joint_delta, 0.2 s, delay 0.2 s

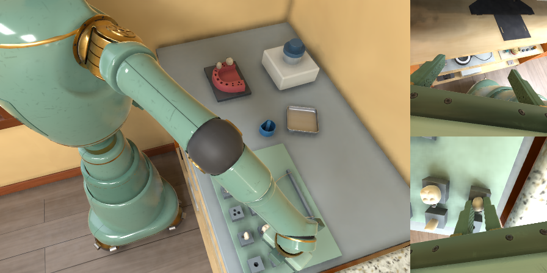R joints 59 103 -127 67 156 -42 -51, 40 -735 929, 0 0 -100, -13 -99 0, 18. L joints -12 21 -36 97 -143 39 -54, 267 32 804, 32 -69 -65, -86 -50 11, 110. Torso joints 462. Base. Camera -229 -713 1787, 42 36 -83, 64 -77 -1

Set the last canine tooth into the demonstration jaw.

R481521541518471486525482 B500500500
